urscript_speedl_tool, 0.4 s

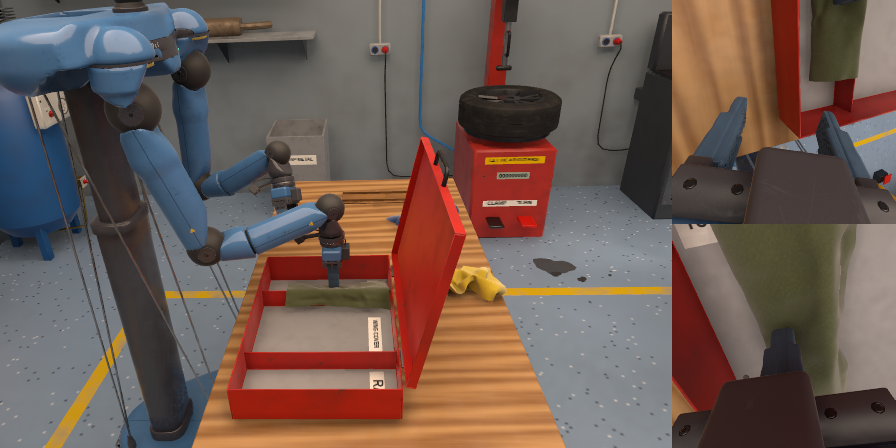R -38 780 1181, 0 100 1, -3 1 -100, 0. L -160 688 1324, 13 90 -42, -27 -38 -89, 70. Base. Camera 834, -2 45 89, 100 4 0

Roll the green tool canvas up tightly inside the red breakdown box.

speedl(in_tool([0.001, 0.000, 0.010, 0.00, 0.00, 0.00]), a=5) # right
rq_move(255) # right
speedl(in_tool([0.000, 0.000, 0.000, 0.00, 0.00, 0.00]), a=5) # left
rq_move(64) # left
set_base([0.000, 0.000, 0.000])
